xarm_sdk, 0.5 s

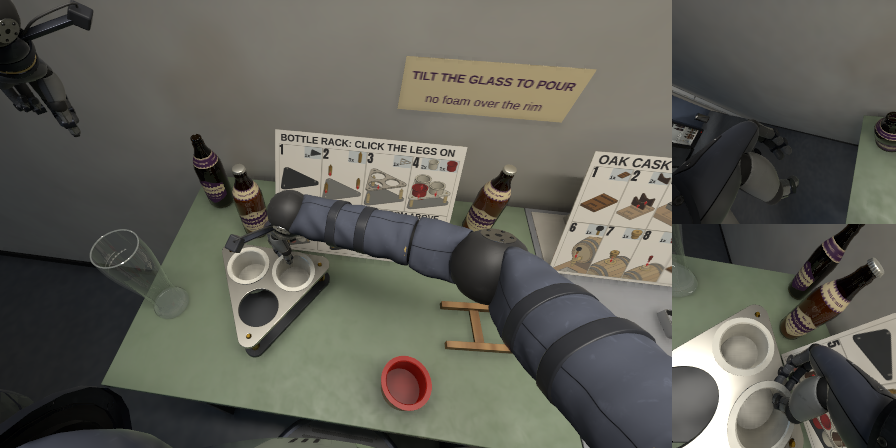R 475 181 952, -17 -18 -97, 74 62 -24, 9, tips 15 33 124, 24 56 122, 3 58 123, -10 42 56, -22 41 51. L 527 550 1230, -12 -2 -99, -64 -77 9, 31, tips 15 -24 124, 24 -69 125, 7 -70 126, -10 -40 66, -22 -39 59. Base. Head 9 54. Camera 121 11 1599, 58 9 -81, 15 -99 0
right.set_servo_cartesian([475.0, 180.6, 951.8, -165.9, 1.7, 130.2])
right.set_gripper_position(79)
right.move_thumb(15.2, 33.0, 123.6)
right.move_index(23.7, 56.1, 122.5)
right.move_middle(2.9, 57.8, 123.3)
right.move_ring(-9.8, 42.3, 56.5)
right.move_little(-21.7, 41.3, 51.5)
left.set_servo_cartesian([526.8, 550.3, 1230.3, 174.8, 4.3, -40.1])
left.set_gripper_position(272)
left.move_thumb(14.7, -23.7, 124.2)
left.move_index(23.8, -69.2, 125.2)
left.move_middle(6.6, -69.6, 125.6)
left.move_ring(-10.3, -40.0, 65.9)
left.move_little(-21.8, -39.4, 59.2)
base.move(0.0, 0.0, 0.0)
head.move(8.8, 54.4)

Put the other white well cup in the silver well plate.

right.set_servo_cartesian([475.6, 179.6, 950.3, -165.7, 1.8, 130.2])
right.set_gripper_position(359)
right.move_thumb(15.2, 24.0, 124.6)
right.move_index(22.9, 82.6, 125.5)
right.move_middle(8.3, 76.8, 125.9)
right.move_ring(-9.7, 40.5, 63.7)
right.move_little(-21.6, 40.0, 57.5)
left.set_servo_cartesian([527.4, 550.5, 1230.0, 174.8, 4.3, -40.1])
left.set_gripper_position(275)
left.move_thumb(14.9, -23.6, 124.1)
left.move_index(24.3, -69.9, 125.1)
left.move_middle(6.8, -69.8, 125.9)
left.move_ring(-10.4, -39.9, 65.9)
left.move_little(-21.3, -39.6, 58.8)
